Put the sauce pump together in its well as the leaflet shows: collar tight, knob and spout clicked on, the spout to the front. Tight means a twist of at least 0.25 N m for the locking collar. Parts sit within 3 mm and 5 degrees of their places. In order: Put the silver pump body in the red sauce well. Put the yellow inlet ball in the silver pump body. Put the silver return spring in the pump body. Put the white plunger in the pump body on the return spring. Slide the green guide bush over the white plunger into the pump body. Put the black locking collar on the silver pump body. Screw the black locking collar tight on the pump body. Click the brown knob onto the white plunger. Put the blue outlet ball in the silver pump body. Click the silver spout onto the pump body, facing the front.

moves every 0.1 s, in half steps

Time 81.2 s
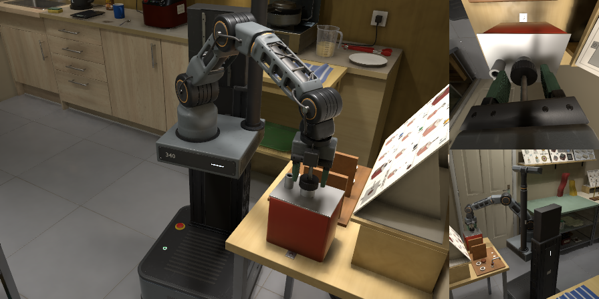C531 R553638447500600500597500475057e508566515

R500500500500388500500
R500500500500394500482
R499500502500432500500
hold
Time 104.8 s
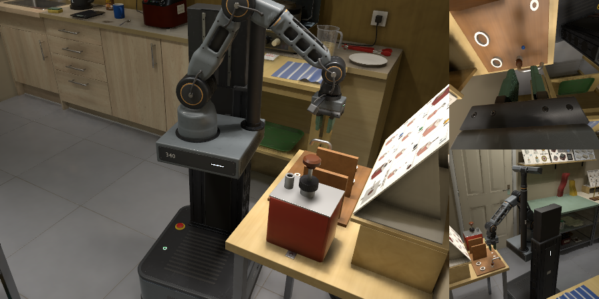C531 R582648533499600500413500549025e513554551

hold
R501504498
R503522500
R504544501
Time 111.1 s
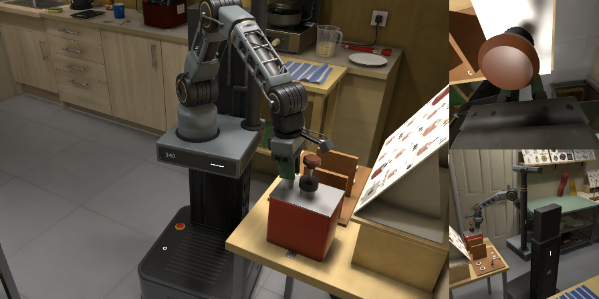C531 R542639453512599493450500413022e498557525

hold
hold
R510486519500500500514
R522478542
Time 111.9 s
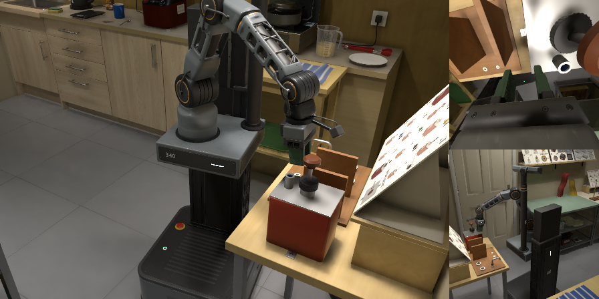C531 R551638469510599494450500413037e499553534

R558516599
R558518599502500504500
R556516600
R555514602503500503500
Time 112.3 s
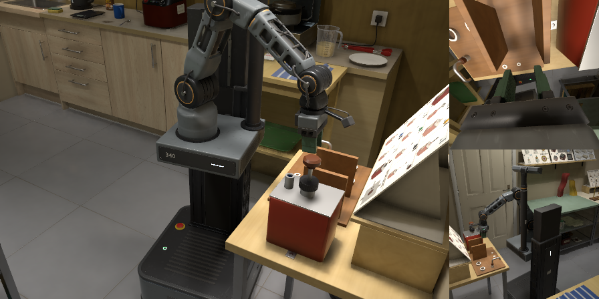C531 R564641490508600495450499413036e502552541

R554516601
R555516599503500503500
R556516600503500503500
R555514602503500503500
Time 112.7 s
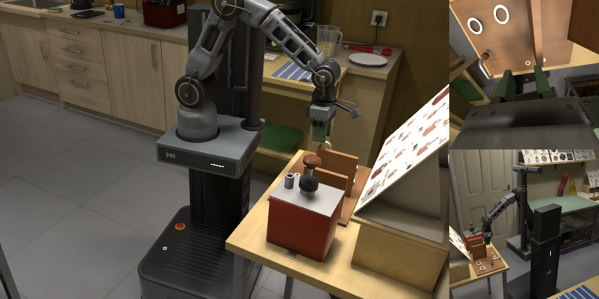C531 R575645511506600496450499413036e507552546

R554516601503500503500
R555520596503500503500
R548536586503500503500
R541552569
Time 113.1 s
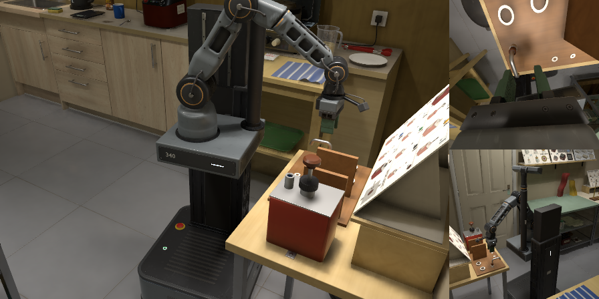C531 R588650534503600497450499413036e516556551

R524558539
R511552512
R501532498
hold
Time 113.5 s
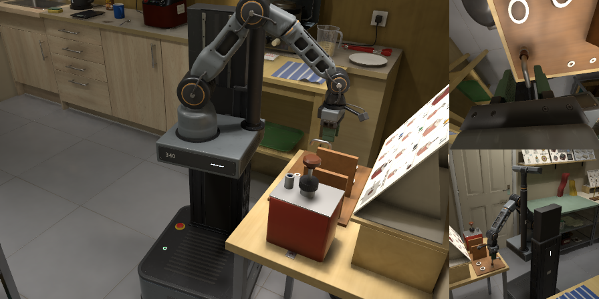C531 R591660539503600498450500413036e522560552

hold
hold
R503520497
R504540495
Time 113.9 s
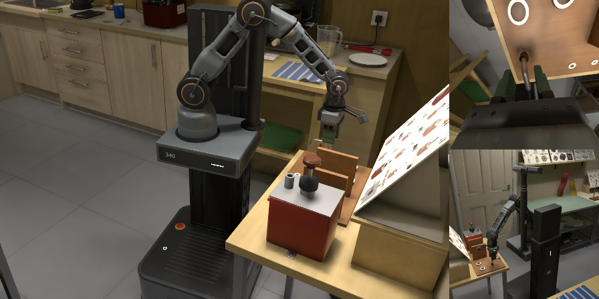C531 R591663539503600498450500413036e523560552

R504554495
R503554497
R503548500
R502536501500500500478
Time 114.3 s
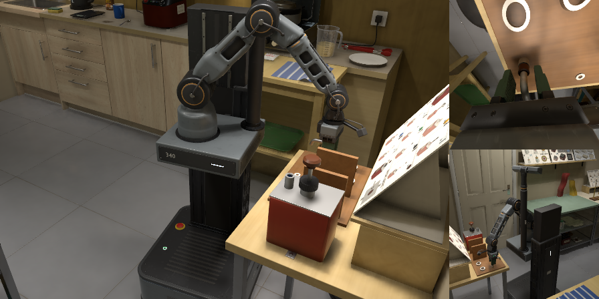C531 R592674539503600498450500413036e529565550

R499526502
R499520502
hold
R500502500
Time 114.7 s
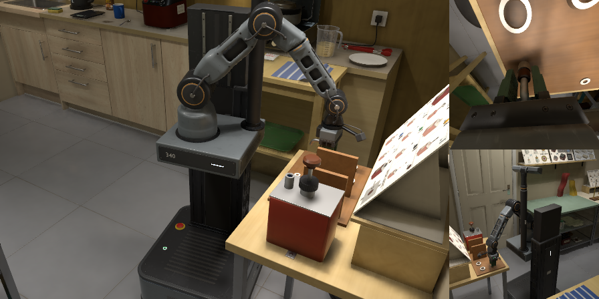C531 R592677539503600498450500413029e531567550

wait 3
R500500500500500500493
R500500500500500500504
hold
hold
R500470500
R499436502
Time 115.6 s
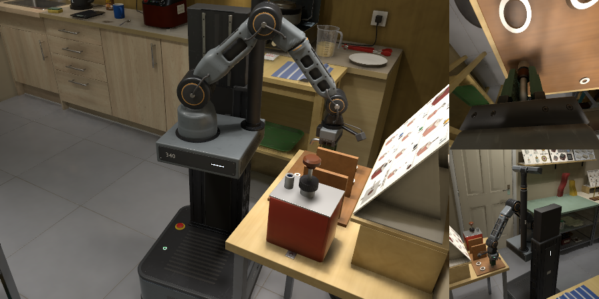C531 R592675539503600498450500413020e530566550

R497410500
R495402496
R492398485
R483402470502500501500
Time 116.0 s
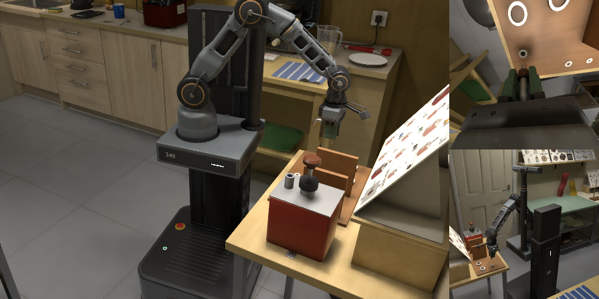C531 R591658538503600498450500413020e520558552

R469418447
R456440428
R449462415
R447476408500500503500
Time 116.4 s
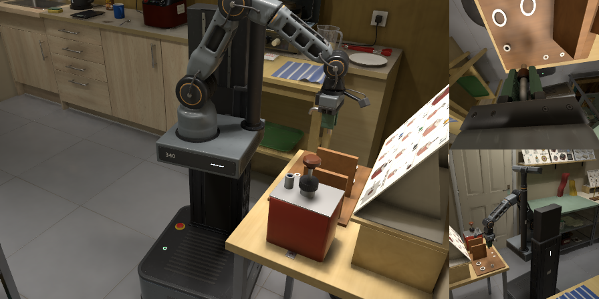C531 R584642526503600499450501413020e509553549

R445482404
R444484402
R444484402
R444484402499500502500
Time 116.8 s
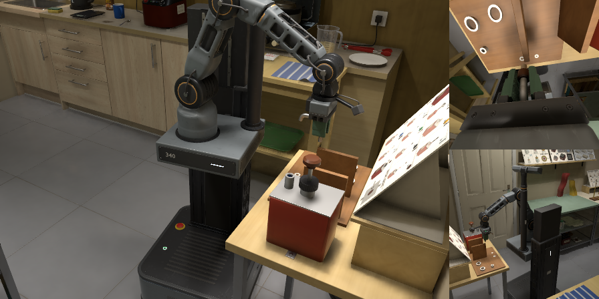C531 R571637503502600499450501413020e504552544

R444484405
R444486408500500503500
R444486405
R445486404
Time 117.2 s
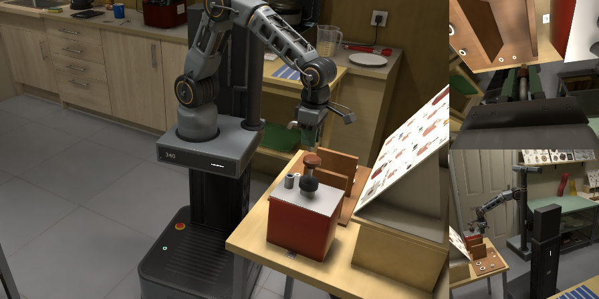C531 R559634483501600500450501413020e501552538

R444488405
R443488407
R446488409499500502500
R451490416
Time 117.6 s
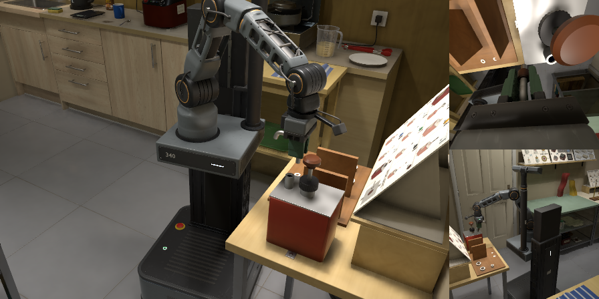C531 R547631464501600500450501413020e500555529

R462498436500500503500
R477502459
R490504481
hold
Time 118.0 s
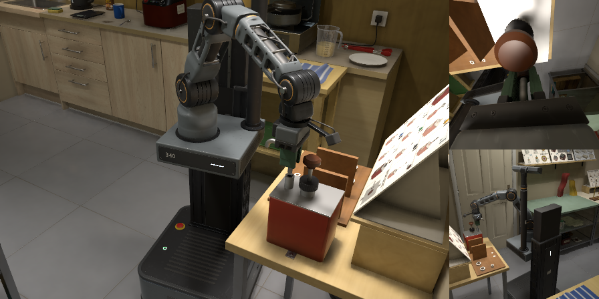C531 R542631454500600500450500413020e500558524

R500500500
hold
hold
R500504500
R502510501
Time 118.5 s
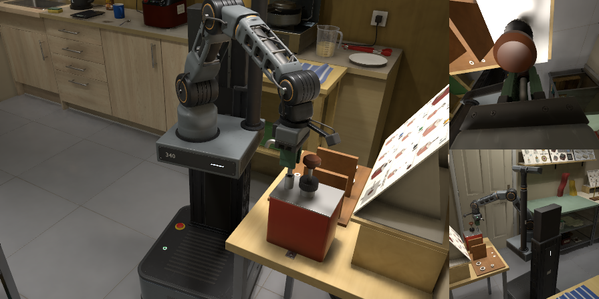C531 R542631454500600500450500413020e500558524

R502512501501498498500
R503510500
R501510498
R500510500
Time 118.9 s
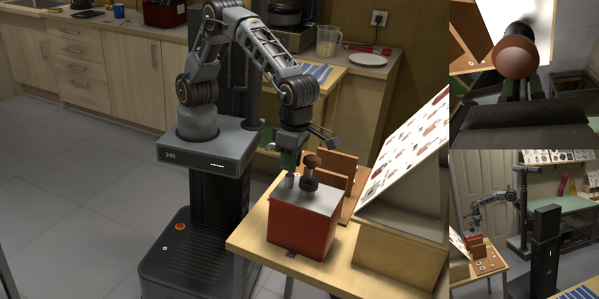C531 R542633454501600501451501413020e500558523

R500512500
R500512500
R502512501
R502512501
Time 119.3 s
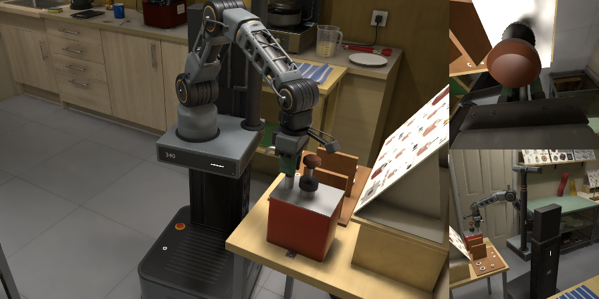C531 R542636454500600501451501413020e501559522

R502512501
R503512500
R503512500
R502512501
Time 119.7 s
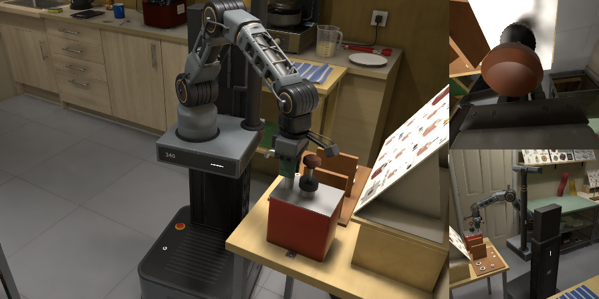C531 R542638454500600501451501413020e501559522

R503516500
R501500498
R502498501
hold
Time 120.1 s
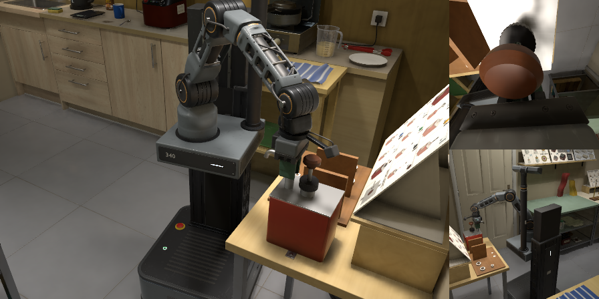C531 R542639454500600501451501413020e501559522

hold
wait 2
R502494501
R503492503498500499500
hold
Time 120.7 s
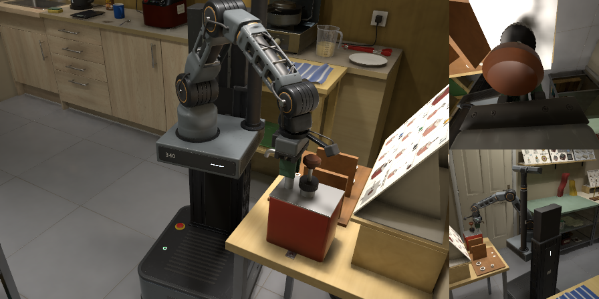C531 R542638454500600500451500413020e501559522

R502496501
hold
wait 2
R502482501
R500468500
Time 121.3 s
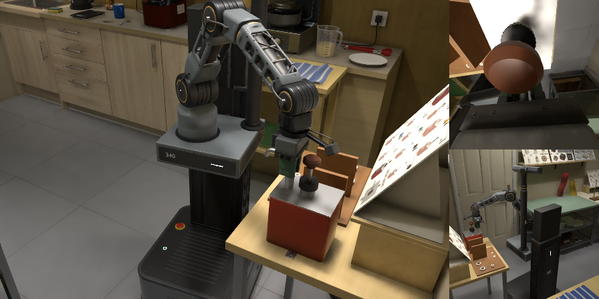C531 R542637454500600500451500413020e501559523

R500464500
R500470500
R500480500
hold
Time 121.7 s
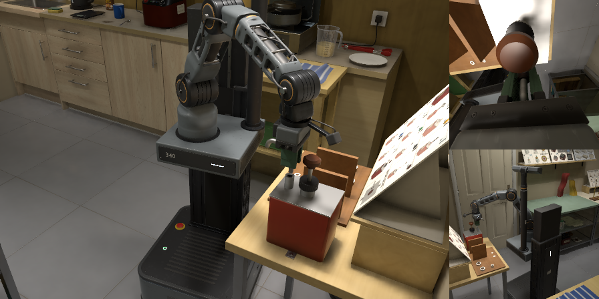C531 R542631454501600500451500413020e500557524

hold
hold
R499502502
R499506502502502501500
